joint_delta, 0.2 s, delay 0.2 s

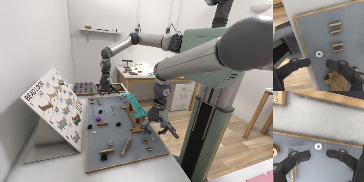R joints 100 64 -124 91 -65 4 -71, 497 -462 34, 0 0 -100, -99 -14 0, 29, tips 0 -24 129, 23 99 132, 0 22 131, -23 102 129. L joints 95 19 -115 118 -67 -7 -17, 389 63 41, 0 0 -100, 91 -41 0, 28, tips 0 24 129, 23 -103 129, 0 -22 130, -23 -103 129. Torso joints 754. Camera 720 466 456, -43 -82 -37, -90 43 9

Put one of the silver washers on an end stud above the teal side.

R500500500500500500500500t500500500i500504496m500500500r500500500 L494499497497504493498499t500500500i500500500m500500500r500500500
